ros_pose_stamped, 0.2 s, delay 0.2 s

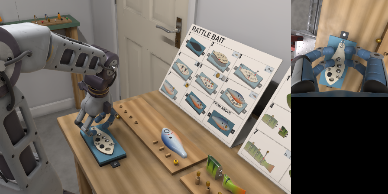R 524 225 38, -6 21 -98, 96 29 0, 22, tips 18 -19 130, 18 19 130, -18 19 130, -18 -20 131. Camera 292 -506 589, 43 75 -50, 87 -49 0
pose: {position: {x: 0.5244, y: 0.2249, z: 0.0376}, orientation: {x: -0.591, y: -0.799, z: -0.066, w: 0.087}}
gripper: {position: 0.0225}
thumb: {thumb_x: 0.0184, thumb_y: -0.0194, thumb_z: 0.1304}
index: {index_x: 0.0184, index_y: 0.0191, index_z: 0.1302}
middle: {middle_x: -0.0184, middle_y: 0.0191, middle_z: 0.1303}
ring: {ring_x: -0.0184, ring_y: -0.0202, ring_z: 0.1309}

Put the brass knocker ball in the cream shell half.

pose: {position: {x: 0.5457, y: 0.2359, z: 0.0503}, orientation: {x: -0.498, y: -0.866, z: -0.020, w: 0.031}}
gripper: {position: 0.0226}
thumb: {thumb_x: 0.0184, thumb_y: -0.0193, thumb_z: 0.1304}
index: {index_x: 0.0184, index_y: 0.0193, index_z: 0.1302}
middle: {middle_x: -0.0184, middle_y: 0.0198, middle_z: 0.1304}
ring: {ring_x: -0.0184, ring_y: -0.0191, ring_z: 0.1308}
